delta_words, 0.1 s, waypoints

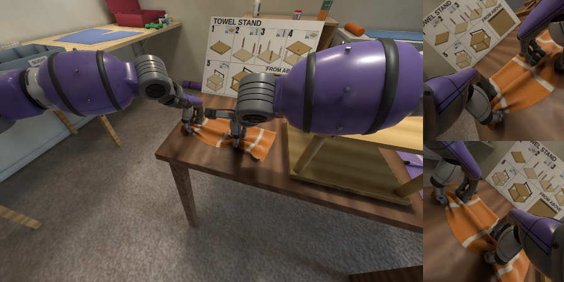R 74 333 345, 0 100 0, 9 0 100, 34, tips 15 21 124, 21 72 125, 4 68 125, -13 64 122. L -59 333 408, 0 100 0, -53 0 -85, 36, tips 15 -21 124, 21 -72 125, 4 -72 125, -13 -67 122. Base. Head 18 45. Camera 348, 0 71 71, 100 0 0

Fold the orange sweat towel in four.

R away 1 tipnear 3 close 1t500500500i499499499m500499500r500500500 L left 1 up 1 away 1 tipnear 3 tipleft 2 close 1t500500500i499501499m500501500r500499500 B500500500 E497499
